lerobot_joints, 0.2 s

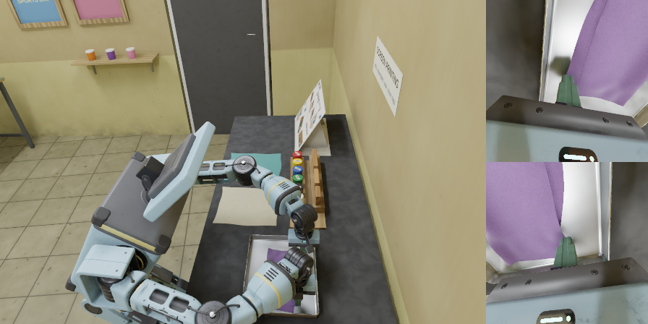R joints 119 23 -85 73 85 -92 -41, 619 -138 18, 0 0 -100, 100 1 0, 0. L joints 131 6 -106 56 -76 82 -42, 638 53 26, 0 0 -100, -100 -1 0, 0. Torso joints 307. Base. Camera 617 -844 1112, -16 80 -58, 99 13 -9
{"right_j1.pos": 119.0, "right_j2.pos": 22.6, "right_j3.pos": -85.0, "right_j4.pos": 72.7, "right_j5.pos": 85.1, "right_j6.pos": -92.1, "right_j7.pos": -40.6, "right_grip.pos": 0, "left_j1.pos": 130.5, "left_j2.pos": 6.1, "left_j3.pos": -106.2, "left_j4.pos": 56.0, "left_j5.pos": -75.6, "left_j6.pos": 81.5, "left_j7.pos": -41.6, "left_grip.pos": 0, "t1.pos": 307.2, "forward.pos": 0.0, "left.pos": 0.0, "turn_left.pos": 0.0}

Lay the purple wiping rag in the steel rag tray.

{"right_j1.pos": 118.8, "right_j2.pos": 22.7, "right_j3.pos": -85.1, "right_j4.pos": 72.6, "right_j5.pos": 84.9, "right_j6.pos": -91.9, "right_j7.pos": -40.7, "right_grip.pos": 0, "left_j1.pos": 130.2, "left_j2.pos": 6.0, "left_j3.pos": -106.3, "left_j4.pos": 55.9, "left_j5.pos": -75.7, "left_j6.pos": 81.3, "left_j7.pos": -41.6, "left_grip.pos": 0, "t1.pos": 307.1, "forward.pos": 0.0, "left.pos": 0.1, "turn_left.pos": 0.0}
